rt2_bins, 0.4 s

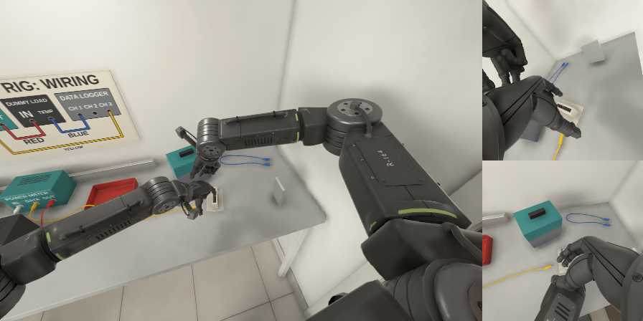R 562 -61 225, 3 59 -81, 64 -63 -44, 25, tips 13 21 104, 20 58 105, 5 58 105, -8 34 56, -18 32 50. L 506 -72 138, 1 -15 -99, -61 78 -12, 47, tips 13 1 106, 12 -79 106, 5 -37 62, -8 -34 55, -18 -33 50. Base. Head -23 43. Camera 131 -33 665, 67 -29 -68, -39 -92 0

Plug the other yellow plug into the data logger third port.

0 128 128 128 128 128 128 176 128 128 128 128 128 128 128 128 128 128 128 128 128 128 128 146 142 114 113 146 179 124 128 132 122 128 125 121 128 128 130 128 129 130 128 128 130 128 128 128 128 128
